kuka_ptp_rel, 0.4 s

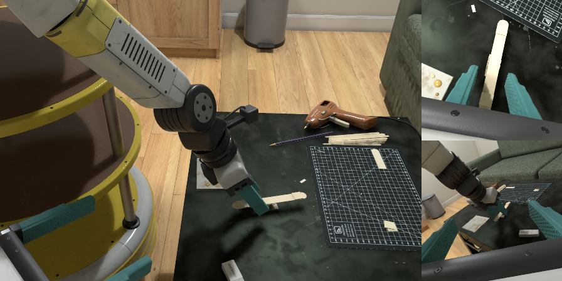R joints 30 94 10 64 47 78 32, 579 -64 201, -6 99 -16, 99 4 -12, 110. L joints -35 106 -43 95 150 11 132, 552 246 36, 24 44 -87, 88 -48 0, 44. Camera 916 -197 618, -59 53 -61, 67 74 0

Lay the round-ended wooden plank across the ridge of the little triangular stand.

L: PTP_REL {A1 -0.77, A2 -2.31, A3 -0.27, A4 2.98, A5 -0.56, A6 0.85, A7 -0.54}
